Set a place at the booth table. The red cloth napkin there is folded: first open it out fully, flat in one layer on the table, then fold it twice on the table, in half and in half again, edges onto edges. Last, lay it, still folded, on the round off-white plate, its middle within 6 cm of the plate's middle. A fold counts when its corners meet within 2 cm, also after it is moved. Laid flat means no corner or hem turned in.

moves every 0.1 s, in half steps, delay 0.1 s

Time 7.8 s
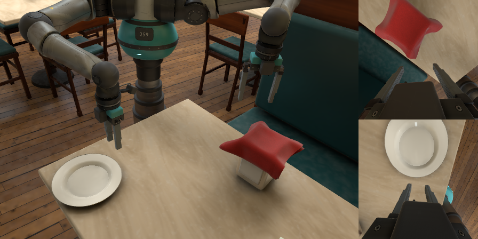C538 R457647404500600499432500574031e401573442 L565616422499600500400499505080e587552485

R478468503
R487480502e490484505
Re497492501
hold
hold
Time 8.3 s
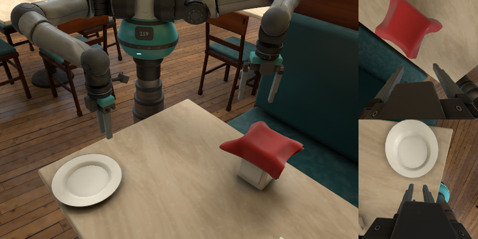C538 R453642404500600500432500574025e398570443 L565616422499600500400499505080e587552485

L500498500
R500490500e500486500 L500488500e500492500
R500474500e500470500 L500474500e500476500
R500460500e500460500 L500462500e500462500
R500460500e500458500 L500460500e500458500
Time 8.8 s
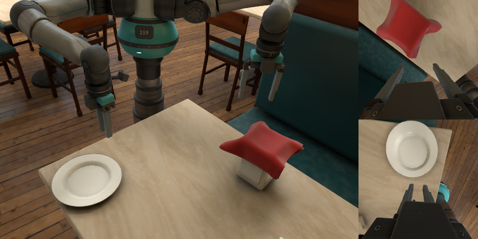C538 R453638404500600500432500574025e398565443 L565612422499600500400499505080e587547485

R500468500e500466500 L500468500e500466500
R500484500e500482500 L500484500e500482500
hold
hold
hold
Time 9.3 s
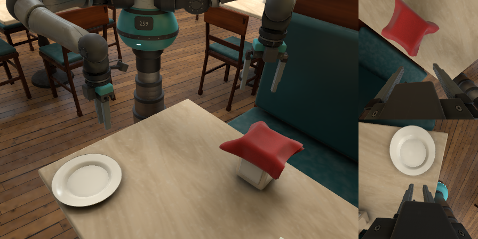C538 R453632404500600500432500574025e399560443 L565607422499600500400499505080e587543485

hold
E500483
hold
hold
hold
hold
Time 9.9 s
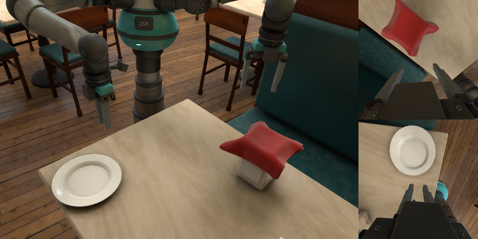C538 R453632404500600500432500574025e399560443 L565607422499600500400499505080e587543485

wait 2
L502500501
L503500503
L506502506500498500500
L509504510e503504510
L510506512503496499500e503502510
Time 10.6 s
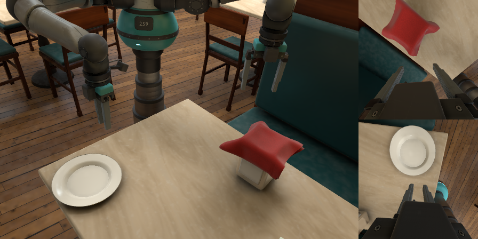C538 R453632404500600500432500574025e398560443 L566607423499600500400499504080e588544487

L512508515e504504512
L513510517503496499500e507512515
L512512519e508516518
L510514519502496501500e508520518
R500500500 L510518520502496501500e507518517
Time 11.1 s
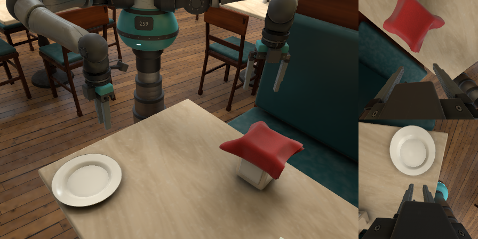C538 R453632404500600500432500574025e399560443 L569609427500600502400500501080e589547491

L507520522502498501500e507522517
L503522520504498501500e507524515
L497524520
L493526519504502501500e507532511
L488528517503504503500e505536508
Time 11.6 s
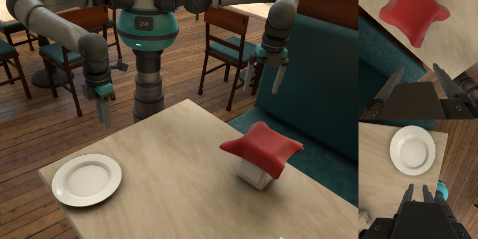C538 R453632404500600500432500574025e399560443 L570615432499600504400499500080e591555494

L483528513503506503500e504538501
L475528510503506503500e505538493
L470526506504508501500
L465524502502512501500e500540483
L460524498500516500500e497534480
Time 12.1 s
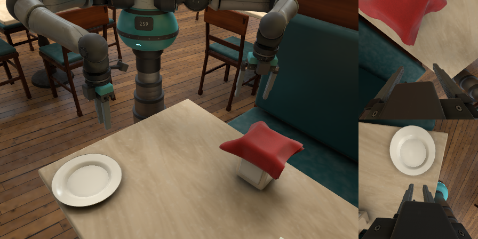C538 R453632404500600500432500574025e399560443 L563623435497600508400496506080e592565492

L457520495501516498500e496530475
L454514492499518497500e493526468
L453510487498520495500e490522462
L456506486498522493500e488518457
L457502484497524490500e483512452
